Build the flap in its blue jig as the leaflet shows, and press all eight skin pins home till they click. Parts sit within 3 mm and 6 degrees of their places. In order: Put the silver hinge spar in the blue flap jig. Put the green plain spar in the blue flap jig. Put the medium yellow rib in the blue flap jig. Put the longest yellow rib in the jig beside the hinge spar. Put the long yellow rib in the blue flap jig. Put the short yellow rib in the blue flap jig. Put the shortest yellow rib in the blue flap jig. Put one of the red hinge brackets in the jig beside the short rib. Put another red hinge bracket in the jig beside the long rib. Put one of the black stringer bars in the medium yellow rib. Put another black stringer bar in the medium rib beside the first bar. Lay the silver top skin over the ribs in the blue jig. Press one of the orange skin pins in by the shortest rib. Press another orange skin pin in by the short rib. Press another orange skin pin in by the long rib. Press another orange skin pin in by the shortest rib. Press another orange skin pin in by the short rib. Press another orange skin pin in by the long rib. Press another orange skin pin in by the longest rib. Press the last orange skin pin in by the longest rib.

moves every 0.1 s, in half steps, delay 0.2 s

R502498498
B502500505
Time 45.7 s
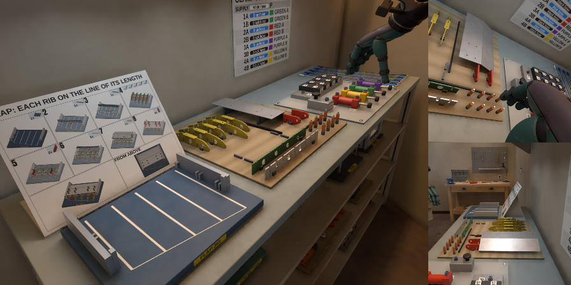C528 R600554439500600500461500592096t515488623i521606624m504606625r487607622l472604602e624429367

B507500516
B514500532
B520501548
B525502561
B528502569
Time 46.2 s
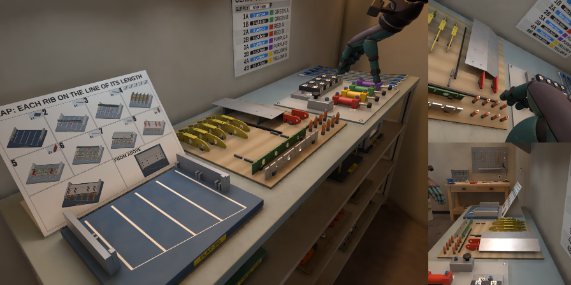C528 R592553440500600500456500590096t515488623i521606624m504606625r487607622l472604602e621429369

B530502572
B529502571
B527502566
B523501557
B518501545
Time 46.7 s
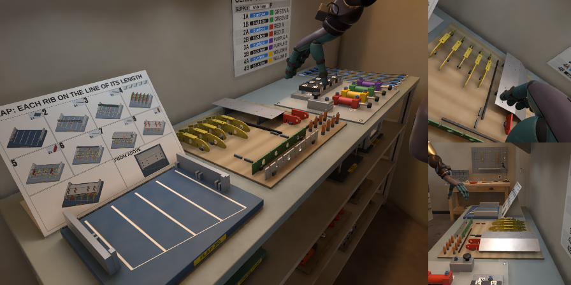C528 R560554440500600500437500578096t515488623i521606624m504606625r487607622l472604602e603429377

B512500529
B505500513
hold
hold
hold
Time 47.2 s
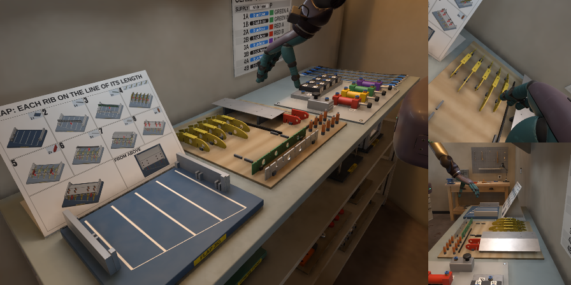C528 R540554436500600500427500568096t515488623i521606624m504606625r487607622l472604602e593429380

hold
hold
Rr500499500
Ri501500500m501500500r500480501l501492504
Ri502500500m502500500r501448487l503463506
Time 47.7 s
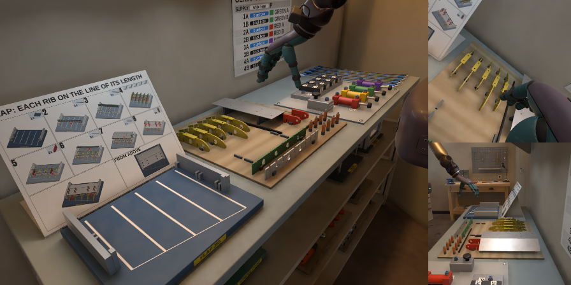C528 R541554436500600500427500568096t515488623i521606624m504606625r487607622l472604602e593429380

Ri502500500r502439457l507440486
Rr502461448l506449460
Rr502488463l506477456
Rr501499489l501497473
Rr500500498l500500490
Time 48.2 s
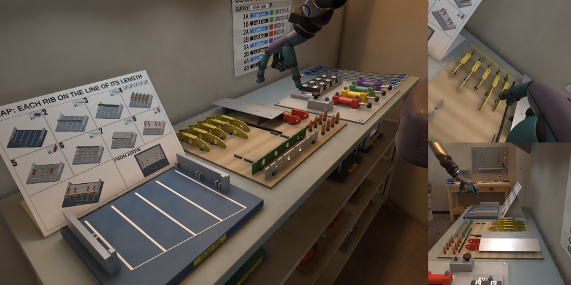C528 R541553436500600500427500568096t515488623i523605624m506606625r490540574l480539578e593429380

Rr500500498l500501497
R502508498l500500498e500508500
R504522498r500500498l500500499e500524500
R504542498e494540500
R502560500e484554503
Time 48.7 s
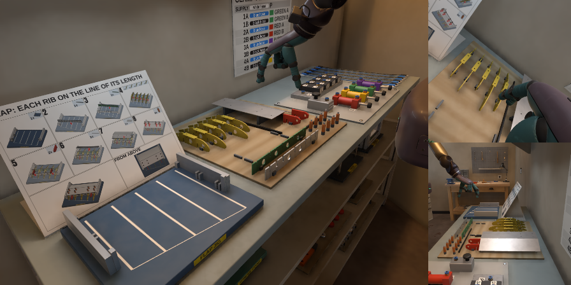C528 R541554436500600500427500568096t515488623i523606624m506606625r490540568l479539560e593429380

R502566500e484560503
R502564500e490560500
R502560498e496560500
R502558498e498558500
R502556498e500558500
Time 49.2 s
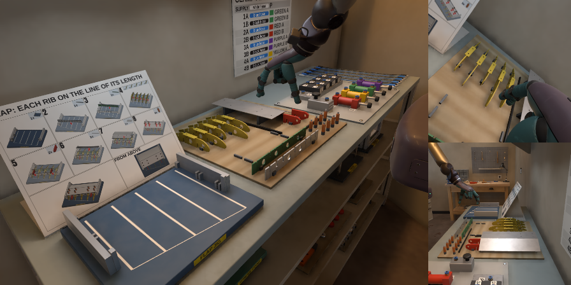C528 R541565437500600500427500568096t515488623i523606624m506606625r490540567l479539560e590438381

R502550500e506556498
R502538500e520548495
hold
hold
hold
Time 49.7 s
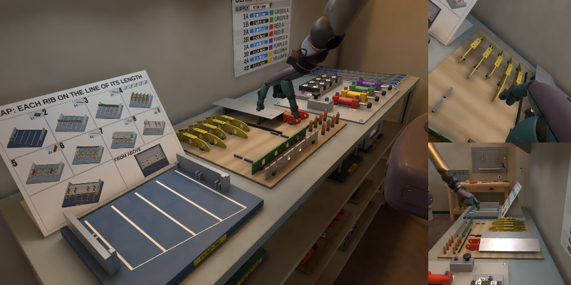C528 R541575436500600500427500568096t515488623i523606624m506606625r490540567l479539560e591449380

hold
hold
R508510494t500503501i500495501m500497500
R515520489t500511501i500490501m500489500
R527534483t500512501i500487501m500488500
R535544480t500512500i501488500m500488500
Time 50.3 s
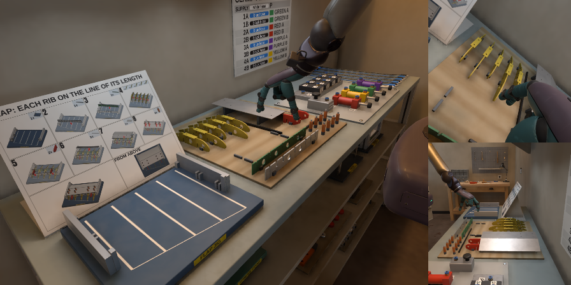C528 R541576436500600500427500568096t515488623i523605624m506606625r490540567l479539560e592451380

R543554478500498500500t500511500i501489500m500488500
R545558478t500513500i500489500m500488500
R543556480t500513500i500489500m500488500
R541550482t500511500i500488500m500488500
R533540484t500510500i500488500m501488500
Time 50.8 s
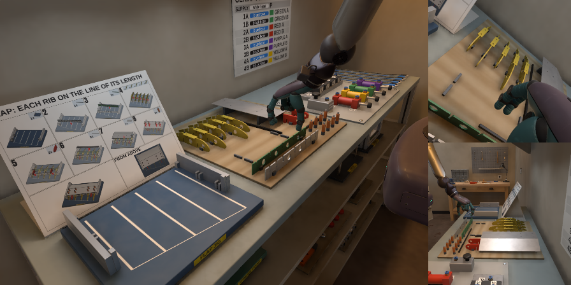C528 R546583433500600500426500568065t515506624i524585626m506587625r490540567l479539560e584454382

R527530487t500509500i500494500m501495500
R518518491t500503500i500496500m500495500
Rt500503500i500498500
Rt500502499i500497499r500501499
Rt500509498i499495499m500496499r500501498l500500498
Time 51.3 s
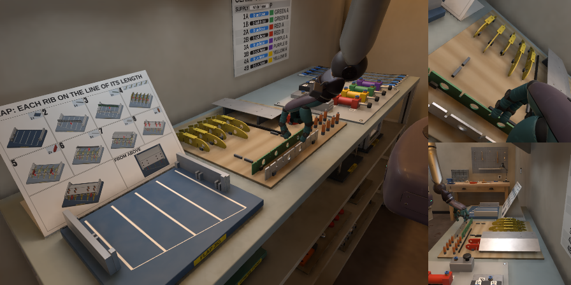C528 R553592430500600500426500567032t515523625i524569626m507571625r490540567l479539560e578457387

Rt500502500i500499500m500499500r500500499l500500499
Rt500504500i500498500m500497499r500500499
Rt500497501i500502500m500501500r500500501l500500501
Ri500502500
hold
R502498498
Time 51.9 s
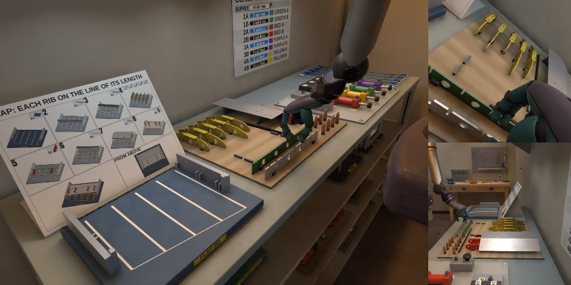C528 R553593429500600500426500567023t515528624i523566625m506566625r490540566l478539559e578458387

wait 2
R502508498
R502518500
R502534500
R500544500
R500552498
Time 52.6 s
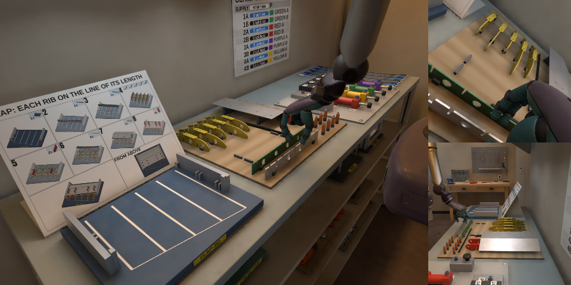C528 R553594429500600500426500567026t515526624i524567625m506567625r490540566l478539559e577458387

R500554498
R500546500502498502500
R502534500
R502520502m500502501
R502512502500500500500m500505502
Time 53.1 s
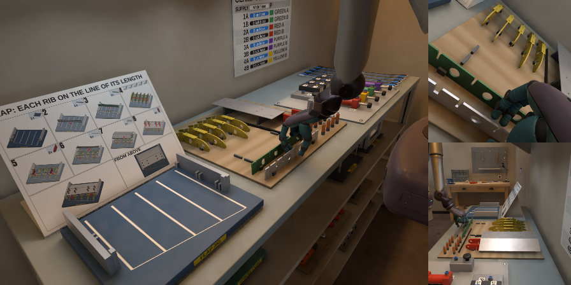C528 R553604429500600500426500567025t515526624i524567625m506564624r490540566l478539559e569466395

R500508502m500506502
Rm500507502
Rm500508502
hold
Rt500505500i500496500m500498501
Rm500496500
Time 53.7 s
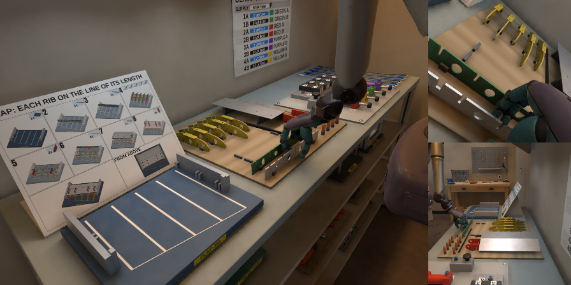C528 R553605429499600501426498567024t515526624i524567625m506564625r490540566l478539559e566469397

Rt500505500i500496500m500495500
Rt500504500i500496500m500495500
R500500500t500504500i500496500m500496500
Rt500504500i500496500m500495500
Rt500505500i500496500m500495500
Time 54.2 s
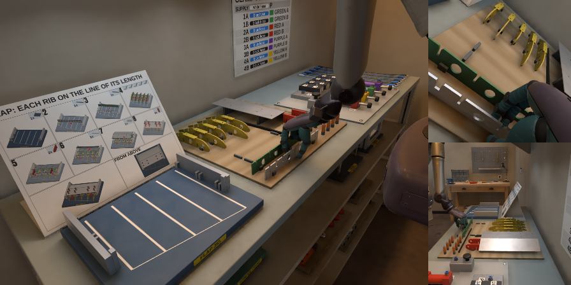C528 R553606429499600501426499567012t515533624i524561625m506557625r490540566l478539559e566469397

Rt500505500i500495500m500495500
Rt500505500i500495500m501500500
Rt499500500i500495500m500501500
Rt500502499i500498500m500498499
Rt501513496i499496498m499491497r500500499l501500499
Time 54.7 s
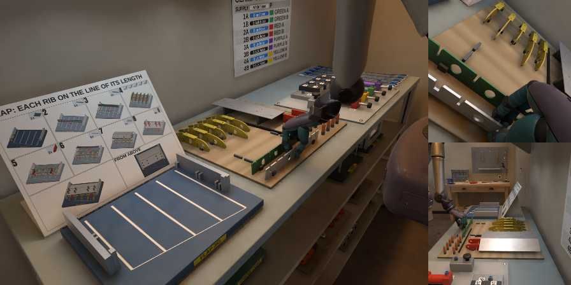C528 R553606429500600500426500567001t515538625i524554626m507554626r490540566l478539559e566469397

Rt503524490i497491495m499487493r500500497l501500497
Rt504531485i497487493m498484490
Rr500500497l501500497
Rm497484491r500500497
Rt503529486r500500497l500500498
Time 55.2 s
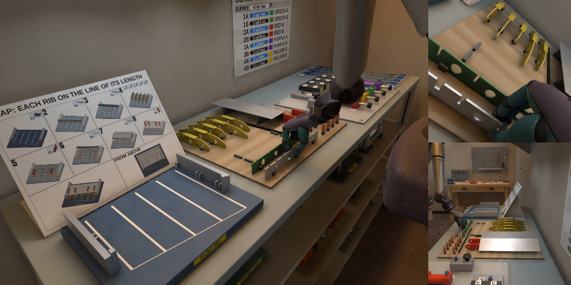C528 R553606429500600500426500567000t516540624i524553624m508552625r490540563l479539557e566469397

Rr500500497l500500498
hold
Rr500501497l500501498
R502496500
R502490498
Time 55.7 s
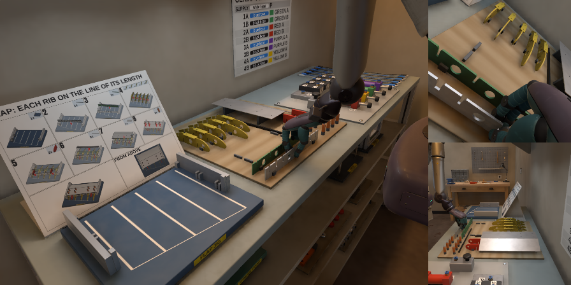C528 R553606429500600500426500567000t515541624i525553624m506552625r491540559l479539554e566469397

R504480498r499501499l500501499
R502466498
R502454498
R498442496r500501499l500501499
R492430494
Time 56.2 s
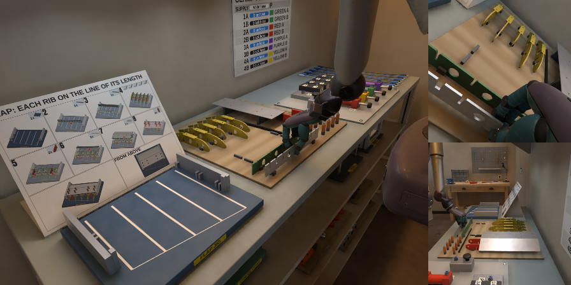C528 R553603429500600500426500567000t515541624i525553624m506553626r490542557l478541552e568467396

R486422491
R473428481
R454446464
R433466445
R416482430
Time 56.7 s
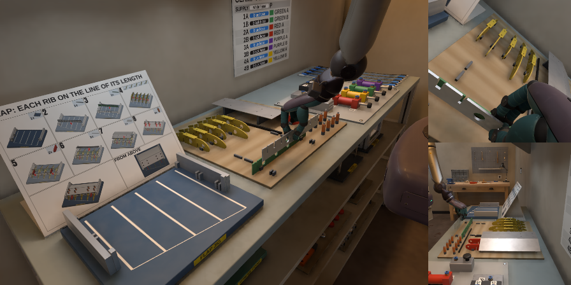C528 R550590428500600500426499567000t515541624i525553624m506552626r490542556l478542551e579456384

R410490422
R408496416500500502500
R408496416
R410496414502500502500
R410496416
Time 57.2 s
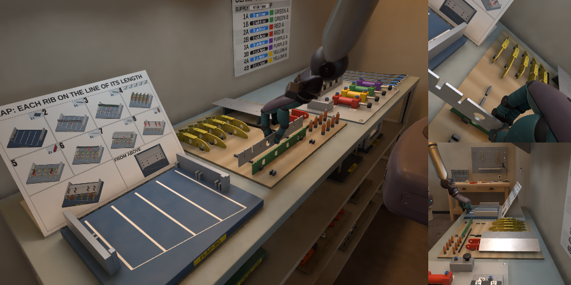C528 R534587414500600500426499567000t515541624i525553624m506552626r490542556l478542551e575454371

R410496416
R410496416
R408496416500498502500
R406494417
R404494419
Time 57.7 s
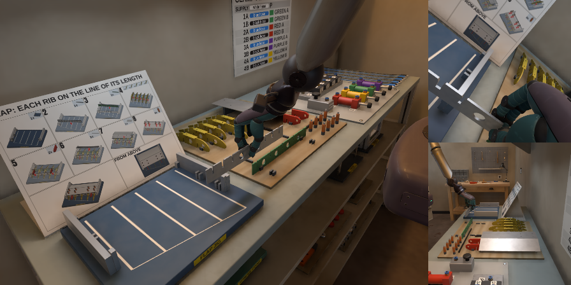C528 R515586399499600501426499567000t515541624i525553624m506552626r490542556l478542551e565456354

R406494419502500502500
R406496421
R406496419
R404496421t504529486i496487495m499483490r500501500
R408498422
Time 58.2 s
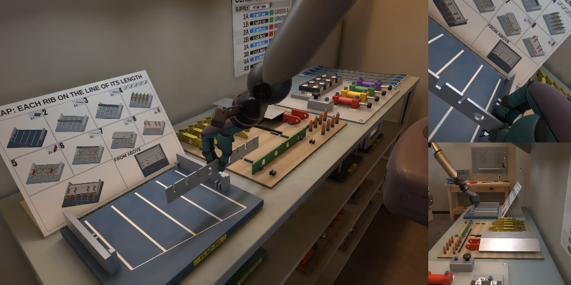C528 R496586383499600502426498567000t515541624i525553624m506552625r490542556l478542551e559463333

R414504426
R429510431500500502500
R443514441
R458514452
R470514465
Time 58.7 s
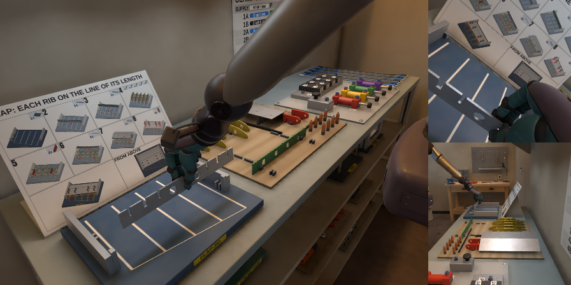C528 R480587370498600502426497567000t515540624i524553625m506552625r490543556l478542551e555474315

R479510477
hold
Ri496486493
hold
hold
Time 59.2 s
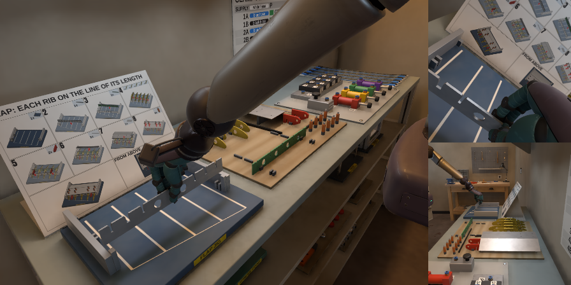C528 R473589363498600502426497567000t515540624i524553625m506552625r490543556l478542551e553481309

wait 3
R504496502
hold
hold
R502498502
hold
hold
R502500502
R502502504500498502500
R502504504
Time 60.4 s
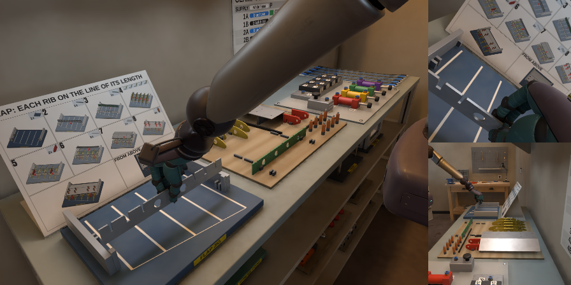C528 R473589363498600502426497567000t515540624i524552625m506552625r490543556l478542551e553481309

R500506506
R500508506502498502500
R498508506502496502500
R500508504
R502506504500498502500
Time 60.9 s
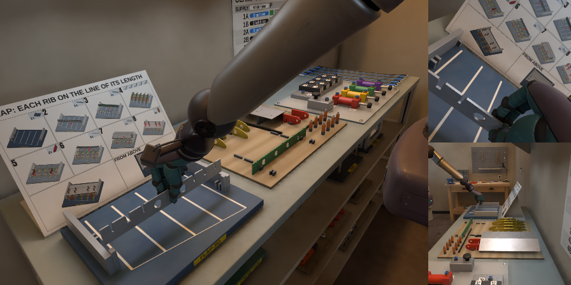C528 R473590364497600502425496566000t515540624i524552625m506552625r490543556l478542551e552481310

hold
hold
hold
hold
hold
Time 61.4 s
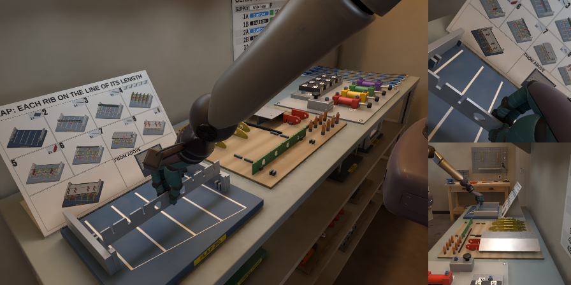C528 R473592365496600503424495565000t515540624i524552625m506552625r490543556l478542551e551481311

hold
R502500498498500500500
R502502498
R502504500
R502506502
R504508502
R504510502
R504512502
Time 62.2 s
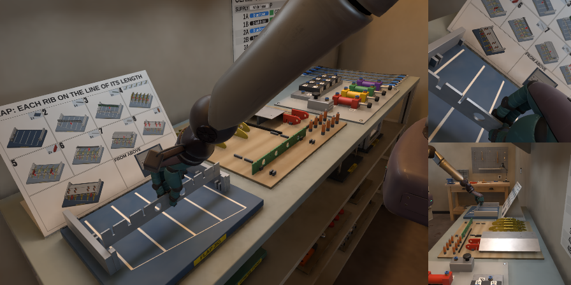C528 R473593365496600502424495565000t515540624i524552625m506552625r490543556l478542551e550481312

R504514500
R502514500
R502514500
R500512500
R502512500
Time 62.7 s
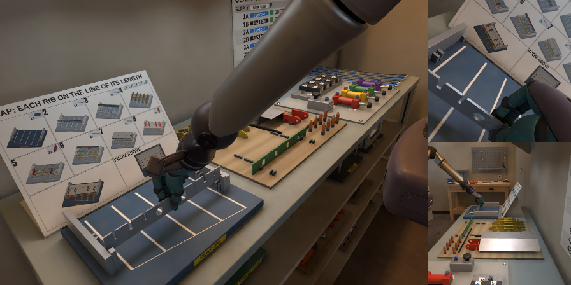C528 R473596365496600502424495565000t515540624i524552625m506552625r490543556l478542551e549482312

R502512500
R502514500
R502514500
R502514500
R502514500
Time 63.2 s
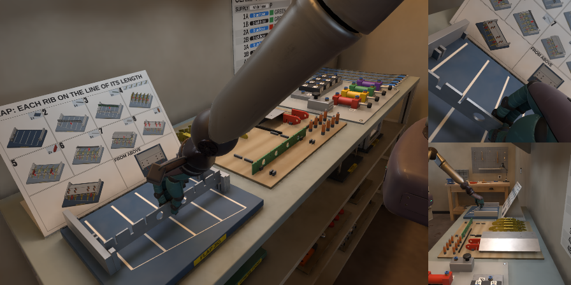C528 R473598365496600502424495565000t515540624i524552625m506552625r490543556l478542551e547484312

R502514500
R502512500
R502510500
R502508498
R504508498
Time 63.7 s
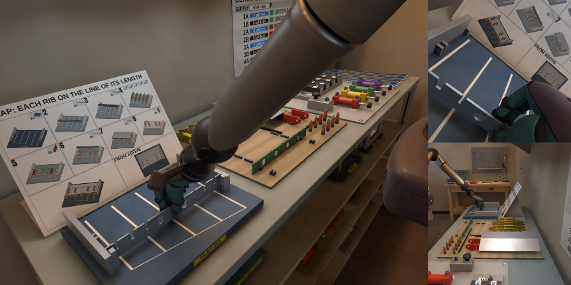C528 R472602365496600502424495565000t515540624i524552625m506552625r490543556l478542551e545486312

R504506498
hold
hold
hold
hold
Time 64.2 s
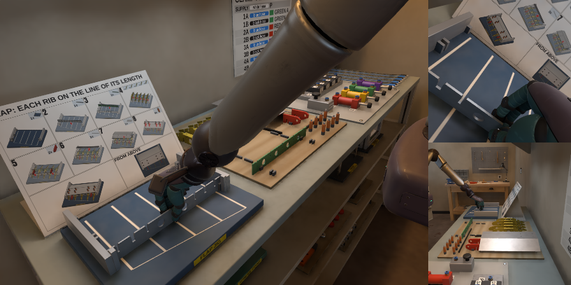C528 R472603365496600502424495565000t515540624i524552625m506552625r490543556l478542551e545487312

Rt501515494i497492497m500492496
Rt500499500i500499500m500499500
Rt500498500i500502500m500502500
Rt500496500i501504500m500504500
Rt500492500i501508500m500510500r500499502l500499501
Rt500493500i500509500m500510499r500500504l501497503
Rt500496500i499505500m500506499r500499504l500499504
R502498502m500501500l500499503
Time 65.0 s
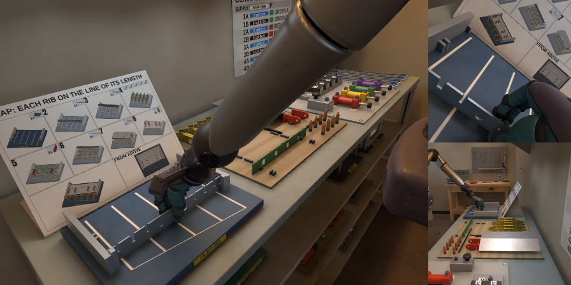C528 R472603364496600502424495565004t515537624i524556625m506556626r490543556l478542551e545487312

Rr500497504l500501504
Rr500498504l501499504
Rr500499504l501499504
hold
hold
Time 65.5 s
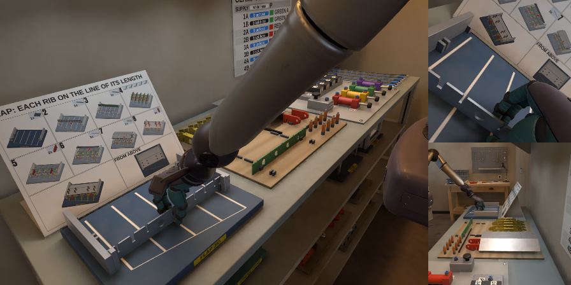C528 R473603364496600502424495565017t515531624i524563625m506563625r490540563l478540557e545487312

R504488500r500500501
R504478500
R504458502
R508444506
R521430523
R538426540
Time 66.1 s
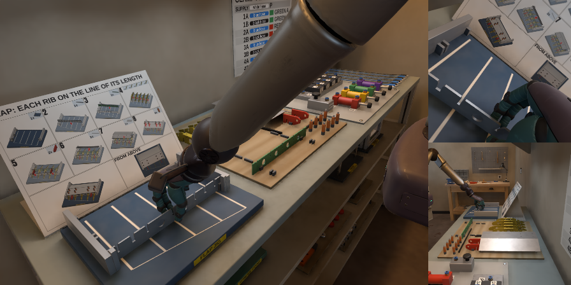C528 R473601364496600502424495565017t515531624i524563625m506563625r490540566l479539560e546485312

R561440563
R578458580m500499500
R589478592500500498500t500505499i500498500m500497499r500501499l500501499
R593490596t499500500i500501500m500499500r500501500l500501500
R595496595t500499500i500499500
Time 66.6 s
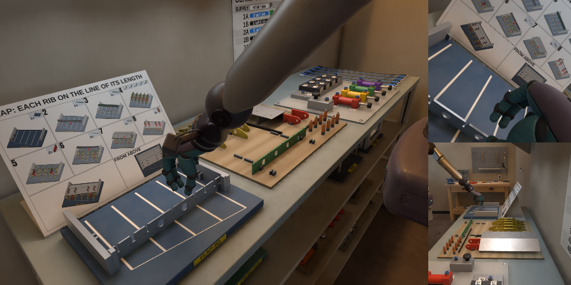C528 R478589371496600502424495565017t515531624i524563625m506563625r490540566l479539560e553473320

R597498593498502498500t500499500
R597498591l500499500
R597498589r500499500
R597500591500500498500
R597500591500500498500t500499500m500499500e537476604
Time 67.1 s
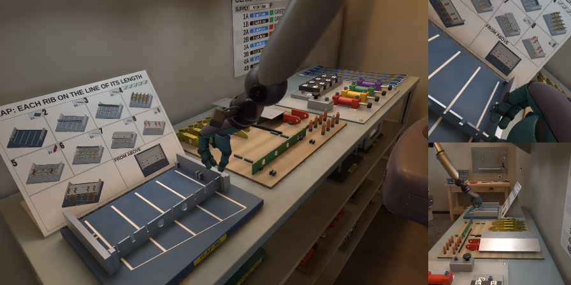C528 R498588390497600502425497566014t515532624i524562625m506562625r490541566l479539560e557462342

R595500593t501504499i500498499m500497499r500500499l500500499
R595500593498502498500t500499500i500501500m500500499r500501500l501500500
R597500595t500503500i500499500m500499499
R597500595498502498500t500497501i500502501m500501501r500500501l500500501
R599500595t500502500i500499500m500499500r500500499l500501500
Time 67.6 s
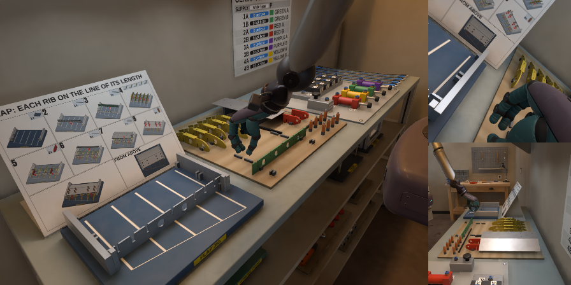C528 R516588408498600501425498566011t515534623i524561625m506560625r490540565l479539559e564457363

R599502593500502498500t500499500i500501500m500501500r500499500
R592508588i500499500
R582516578r500500501
R565528563l500499500
R548536548
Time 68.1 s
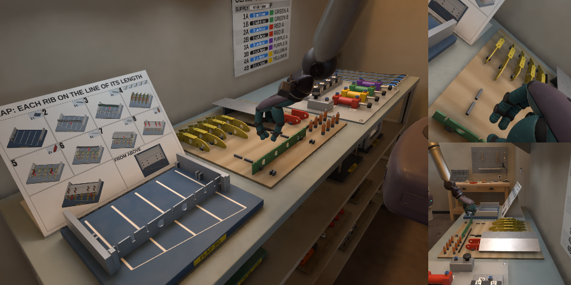C528 R535589426500600501426499567013t515533624i524561625m506561625r490540566l479540559e576456381

R534534532
R523528521
R515516513
R508508506
hold
